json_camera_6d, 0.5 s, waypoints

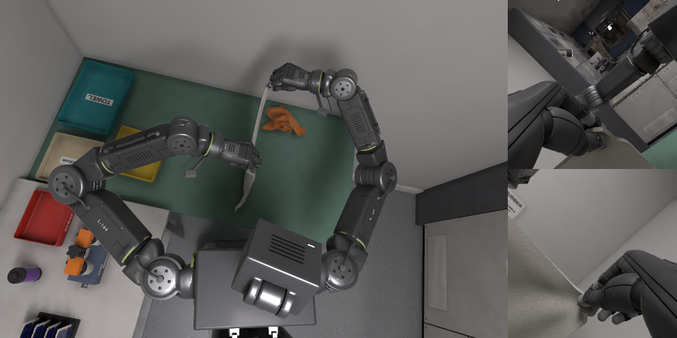R 52 -237 838, -62 3 78, -74 -34 -58, 0, tips 18 40 105, 13 50 107, 4 36 104, -11 39 102, -24 40 92. L -4 -2 757, 40 35 85, -90 -1 43, 0, tips 12 -32 105, 19 -43 106, 4 -43 106, -10 -38 102, -23 -39 92. Base. Camera 1213, 11 -30 -95
{"right": {"position": [0.052, -0.237, 0.838], "rotation": [-0.244, 0.941, -0.236, -0.742, -0.338, -0.579], "gripper": 0.000, "thumb": [0.018, 0.040, 0.105], "index": [0.013, 0.050, 0.107], "middle": [0.004, 0.036, 0.104], "ring": [-0.011, 0.039, 0.102], "little": [-0.024, 0.040, 0.092]}, "left": {"position": [-0.004, -0.002, 0.757], "rotation": [-0.154, 0.936, -0.317, -0.905, -0.005, 0.426], "gripper": 0.000, "thumb": [0.012, -0.032, 0.105], "index": [0.019, -0.043, 0.106], "middle": [0.004, -0.043, 0.106], "ring": [-0.010, -0.038, 0.102], "little": [-0.023, -0.039, 0.092]}, "base": [0.000, 0.000, 0.000]}

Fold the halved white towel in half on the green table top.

{"right": {"position": [0.063, -0.241, 0.827], "rotation": [-0.253, 0.939, -0.233, -0.750, -0.342, -0.567], "gripper": 0.000, "thumb": [0.015, 0.063, 0.094], "index": [0.016, 0.031, 0.100], "middle": [0.004, 0.032, 0.102], "ring": [-0.011, 0.039, 0.102], "little": [-0.024, 0.041, 0.092]}, "left": {"position": [0.006, -0.003, 0.745], "rotation": [-0.154, 0.936, -0.316, -0.912, -0.012, 0.410], "gripper": 0.000, "thumb": [0.015, -0.056, 0.095], "index": [0.016, -0.028, 0.099], "middle": [0.003, -0.036, 0.102], "ring": [-0.010, -0.038, 0.102], "little": [-0.023, -0.039, 0.092]}, "base": [0.000, 0.000, 0.000]}
